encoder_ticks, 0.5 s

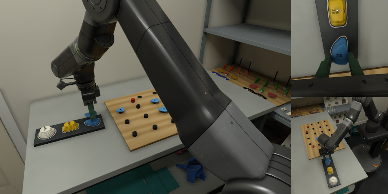R joints -28 56 64 0 61 -62, 637 232 65, 0 0 -100, 100 0 0, 37. Torso joints 447. Base. Camera -32 250 519, 80 -31 -52, -37 -93 -2
1730,2682,2772,2047,2738,1343,37,447,0,0,2048

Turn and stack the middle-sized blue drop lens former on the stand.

1732,2699,2778,2051,2711,1344,32,447,0,0,2048
